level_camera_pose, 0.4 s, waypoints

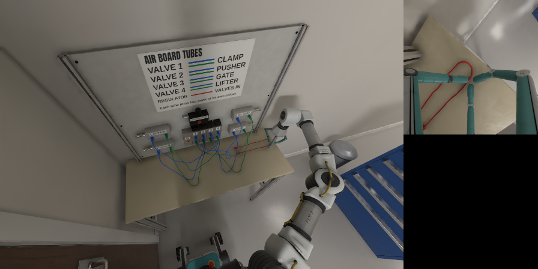R 465 863 545, 0 100 0, 46 0 -89, 12, tips 0 -13 167, 11 6 168, -11 6 168. Base. Head -16 53. Camera 863, 0 80 59, 100 1 0
R616716386500600500546500411012t500500500i500500500m500500500 B500500500 E500500

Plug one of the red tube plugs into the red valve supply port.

R617721386500600500548500412012
